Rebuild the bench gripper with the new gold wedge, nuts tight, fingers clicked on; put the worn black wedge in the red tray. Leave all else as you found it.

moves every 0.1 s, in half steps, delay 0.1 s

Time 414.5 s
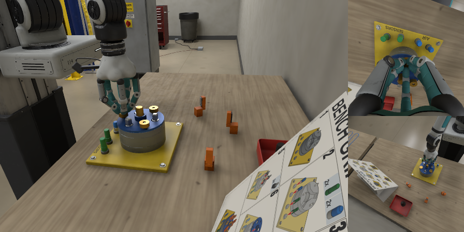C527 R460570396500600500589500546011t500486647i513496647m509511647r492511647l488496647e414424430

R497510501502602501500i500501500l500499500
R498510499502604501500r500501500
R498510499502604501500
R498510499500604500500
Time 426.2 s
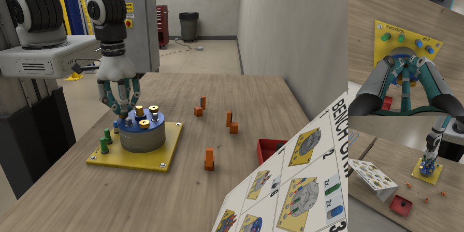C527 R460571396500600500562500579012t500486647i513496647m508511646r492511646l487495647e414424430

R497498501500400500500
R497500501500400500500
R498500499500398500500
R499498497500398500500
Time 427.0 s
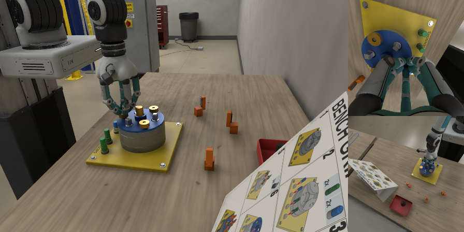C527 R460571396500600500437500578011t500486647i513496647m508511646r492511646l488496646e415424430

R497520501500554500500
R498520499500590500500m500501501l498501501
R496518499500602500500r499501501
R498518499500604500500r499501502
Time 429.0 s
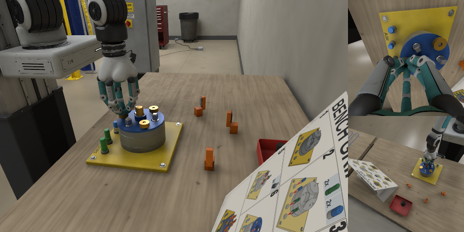C527 R460571396500600500516500401012t500486647i514495646m508508646r491514648l486500646e415424430

R496518500502604501500i499501500m498510503r498499500l495496503
R497518501500604500500m499511503r502497498l495495503
R497518503500604500500m499512503
R497518503500604500500m499512504r502496498l495491504
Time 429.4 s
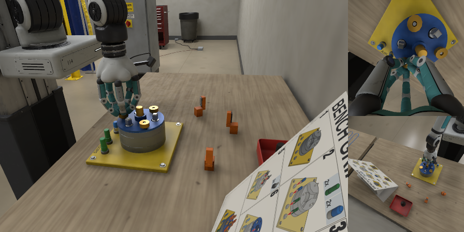C527 R460571396500600499450499413013t500487646i514495647m507508645r490516649l486504645e415424429

R495516502502604501500m499513504l495490505
R495516502502606501500l494489505
R495516502500606500500t500499500m499513505l494489505
R497516503500604500500m500513505l493488505
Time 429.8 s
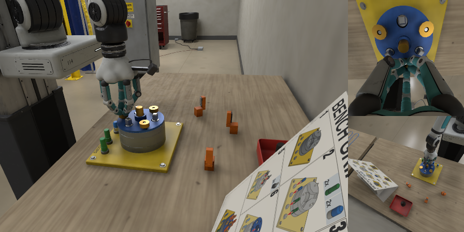C527 R460572396500600500404500474012t500487646i513495647m507510645r492515648l487502645e415424429

R499516504500604500500t500498501r500496499l493487506
R499516504500584500500l493486506
R499516502500544500500m501514506r499496499l492485506
Rr499496499l492484506
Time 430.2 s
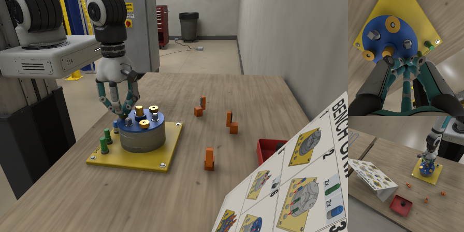C527 R460571396500600500408500539012t500486647i513496647m507510645r493513647l488499645e415424429

Rm501514506l491484506
Rm501495498r498496499l491483506
R501506498m500490496l490483506
R501484498m500490496l490483506
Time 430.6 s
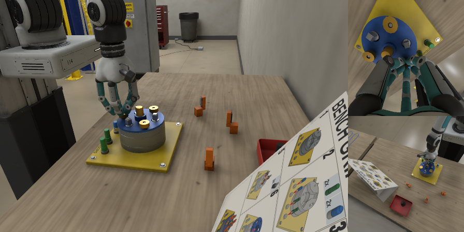C527 R460571396500600500408500539017t500485647i514495647m509519650r492511647l489496646e415424430

R503460499t500501499l489486506
R500446500r501501500l498502500
R497454501r501502500l505511496
R497478501m500499500l507512496
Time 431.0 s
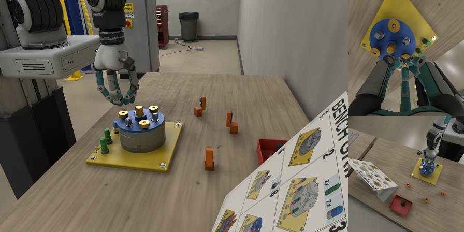C527 R460562396500600499408500540012t500486646i513496647m508512647r491510646l481488650e407422436

Rl505508497
R501500498
hold
hold
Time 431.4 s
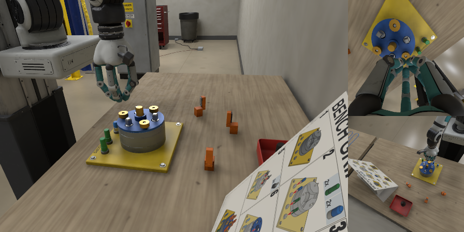C527 R460561396500600500408500540012t500486646i513496647m508511647r492511646l486495647e407421436

Ri501500500
Rt500491504i512496505m505507503r495508504l488496505
Rt500467508i539487508m519526507r481527508l463488508
Rt500447505i569477500m532545505r467545505l422475496
Rt500441498i579474484m534547500r466547500l417473481
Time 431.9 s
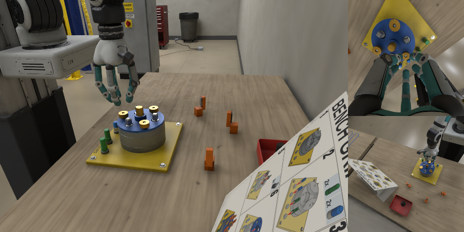C527 R460561396500600500408500540049t500466653i535489654m519525652r481526652l465489654e407421436

Rt500454493i559481480m529540493r472539493l439480476
Rt500474493l471491482
Rt500489496i513496491r492511495l487496490
Ri510497491l493498494
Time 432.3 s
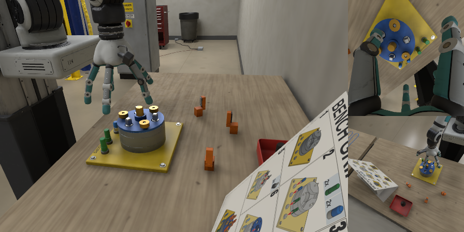C527 R460561396500600500408500540158t500411647i604466636m551571648r449570648l393465634e407421436

Rt500499500m501501499
R500498500t500505500m499499499r500500499
R519490501500488500500t500509500i503499498m497496500r502496500
R542482503500472500500t500511500m496494500r504494500
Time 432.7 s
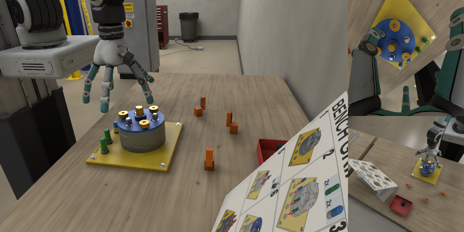C527 R461561396500600500408500539158t500412647i612464629m552572647r448572647l390464632e407421436

R555488506500466500500t500511500m495492500r506492500
R562496506503464499500t500508500m494492500r506492500
R564498505503464499500t500506500m494491500r506492500
R562500504500464500500t500504500m494491500r506491500
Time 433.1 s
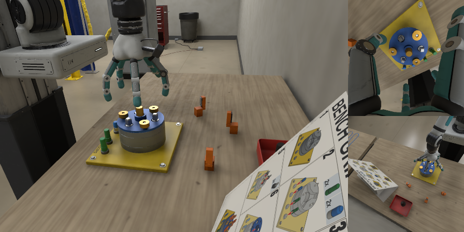C527 R474559398500600500401500513136t500425647i613463629m545562647r455562647l390465632e412423434

R562500506500464500500t500504500m493491500r506491500
R564498507501466498500t500505500m493491500r506491500
R562498506501466498500t500507500m493491500r507491500
R560500506501464498500t500508500m493491500r507491500
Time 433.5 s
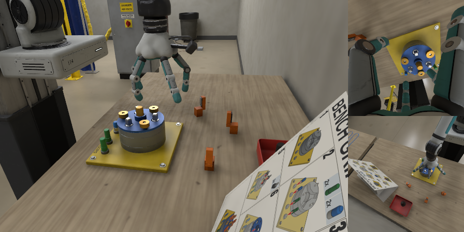C527 R490559399499600500402499482112t500432647i613463629m536550647r463550647l390465632e423426431

R562500506501464498500t500508500m493491500r507491500
R564498505501466498500t500508500m493491500r507491500
R562498506501466498500t500508500m493490500r507491500
R560498506501464498500t500508500m493490500r507491500
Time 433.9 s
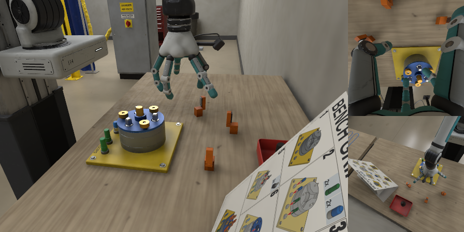C527 R503559401499600500409500459091t500441647i613463629m529541647r470541647l390465632e430429430

R562498506500464500500t500509500m493490500r507490500
R562498506500466500500t500510500m493490500r507490500
R562500506501466498500t500510500m493490500r507490500
R562500504501464498500t500511500m496495500r507490500
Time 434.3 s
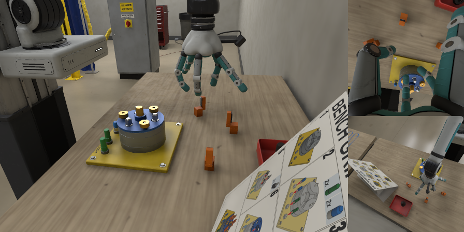C527 R517559402499600500423499436064t500452647i613463629m521529647r478530647l390465632e439434429

R562502506501464498500t500511499m496495499r504495499
R560506506501464498500t500511499m497496499r503496499
R556518504500464500500t500511500
R552530505499466497500t500502499m498497499r502497499l497499497
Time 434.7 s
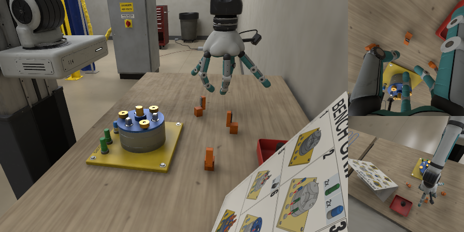C527 R531560404499600500445500417044t500466646i613463629m517523646r484523646l390465632e448441428

R541542505499466497500t500511495i497501502m492489495r508489495l499499499
R529548502501466498500t500502500i499500500m500500501r500500501l497499497
R517552500501466498500i501500499m502502501r498502501
R509548499501470498500t500499503i502499498
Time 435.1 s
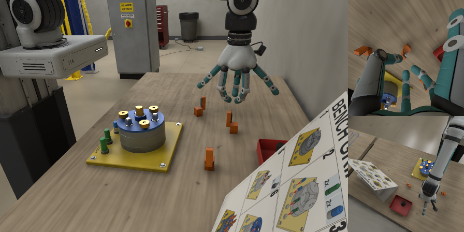C527 R540570405500600500469500405031t500473645i611464630m513518645r487518645l390464632e458450427

R500532500500482500500l496499496
R498514499l496499496
hold
R498500499
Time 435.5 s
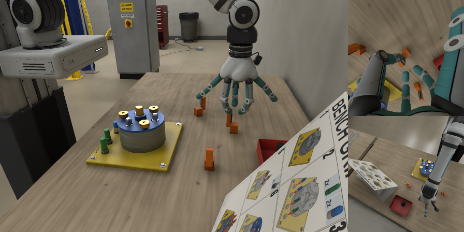C527 R541577405500600500480500402037t500473647i613463629m516522646r484521646l390464632e461454427

R498500499
hold
hold
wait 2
R498522499
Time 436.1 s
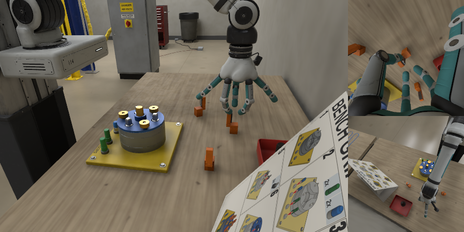C527 R541577405500600500480500402038t500473647i613463629m516522646r484521646l390464632e461454427

R498546499
R500552500
R500544500
R496536499
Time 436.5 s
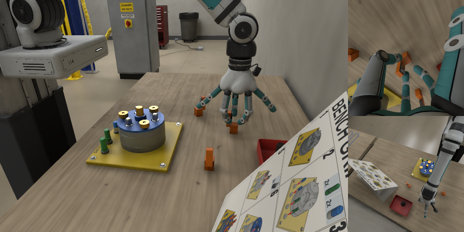C527 R541588405499600500480500402038t500473647i613463629m516522646r484521646l390464632e465460426

R496526499
R498516499
R498508499
R498502499
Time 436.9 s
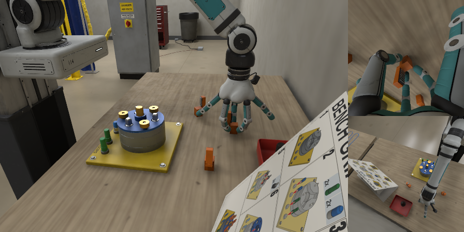C527 R541592405499600500480500402038t500473647i613463629m516522646r484521646l390464632e467462425

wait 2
Rt500502500m499499500r501499500l498499497
Rt500505500m497497500r503497500
Rt500505500
Rt500505500m497496500r503496500
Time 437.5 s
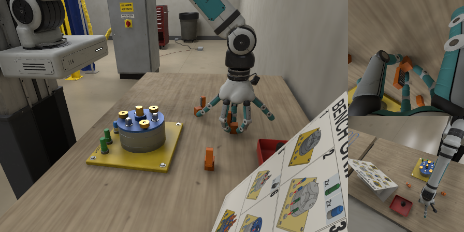C527 R541592405500600500480500402035t500475647i613463629m515521646r485521646l391465632e467462425

Rt500505500m498496500r503496500
Rt500505500m498496500r503496500
Rt500503500m497496500r503496500
Rt500507496i499500501m497495497r503495497l496499496
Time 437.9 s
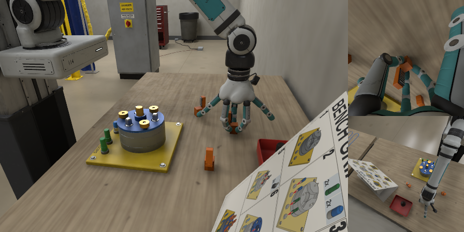C527 R541592405500600500480500402025t500480647i613463629m513517647r488517647l391465633e467462425

Rt500520488i497501503m490486490r510486490l499499499
Rt500530478i494502505m484478482r516478482l501500501
Rt500532475i494502505m483476481r517476480l504501503
Rt500532475i494502505r515475480l505502504
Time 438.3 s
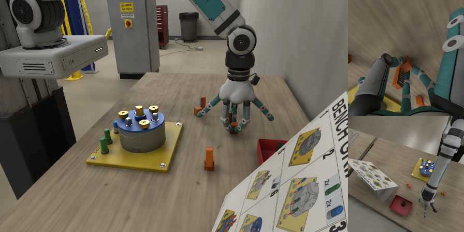C527 R541592405500600500480500402020t500483646i610464631m510516645r490516646l392465634e467462425

Rt500531476i494502505m485476481l505502504
R498496499t500530477i494502504m486475481l506502504
R498492499i494502504l505502504
R498486499i494502504
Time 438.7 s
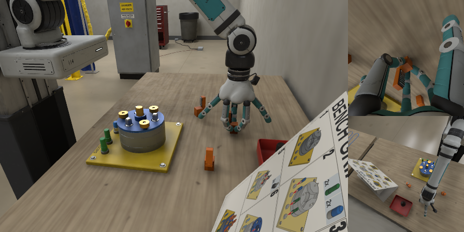C527 R541592405500600500480500402019t500483645i602467638m509516645r491516645l399467639e467462425

R498480499i494502504r513474481l504501502
R496470499i493502504l500500499
R496466499i493502504l499500499
R498476499i494502503m487475482l503501502
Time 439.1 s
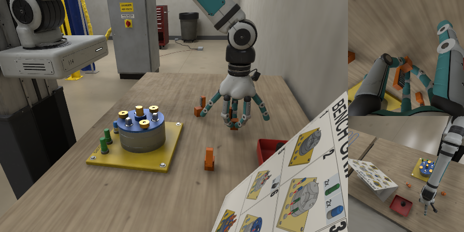C527 R541588405500600500480500402019t500483645i596469642m509516645r491516645l403469642e465460425

Rl506502503
Rl505501503
hold
R496492500r513473480l503501501
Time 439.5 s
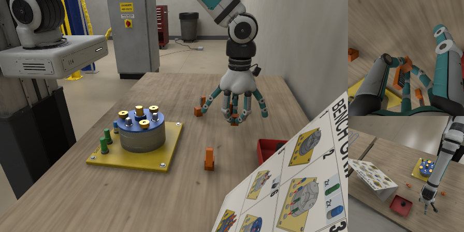C527 R541585405500600500480500402019t500483645i590471645m509516645r491516645l407470643e465459426

R494462500l502501501
R488430498
R475412493m488474482l502501501
R457410488
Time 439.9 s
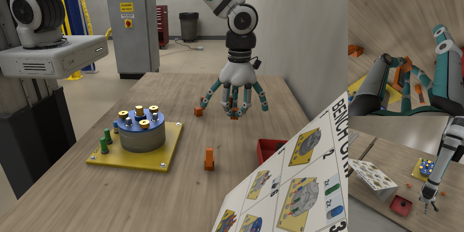C527 R540575404500600500480500402019t500483645i590471645m509515645r491515645l409470644e458450427

R437422485501500503500
R422440481
R410462479m488474481r512473480
R402478478499502502500
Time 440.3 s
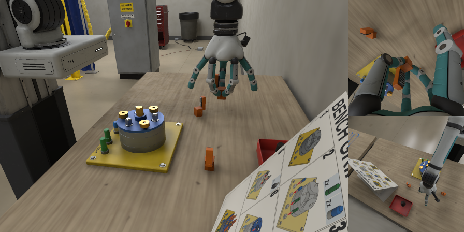C527 R525560401500600500480500402019t500483645i590471645m509515645r491515645l411471645e444437428

R400490477
R400496477500500504500
R398498476
R400500477m489474482r511473481
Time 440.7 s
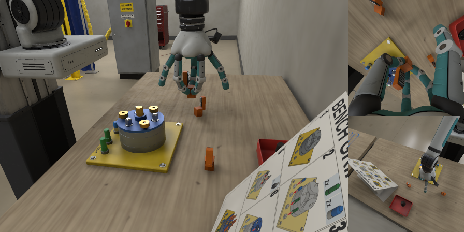C527 R503558396498600500479500402019t500483645i590471645m509515645r491515645l411471645e431430428

R403504478
R415510481499500502500
R449524489
R482532495
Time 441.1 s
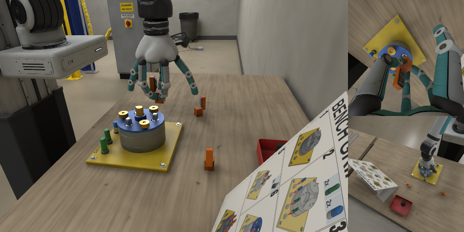C527 R483560391498600500479500402019t500483645i590471645m509515645r491515645l411471645e423426428

R496526499
R498512499
Rm490474482r510472481
hold
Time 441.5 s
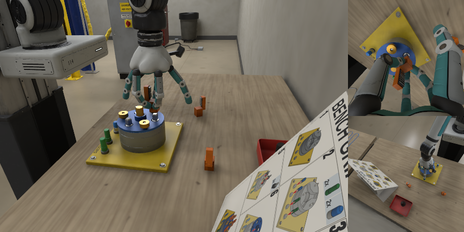C527 R483565391497600500479500402019t500483645i590471645m509515645r491515645l411471645e425428427

R498498499
hold
hold
Rm491474482
hold
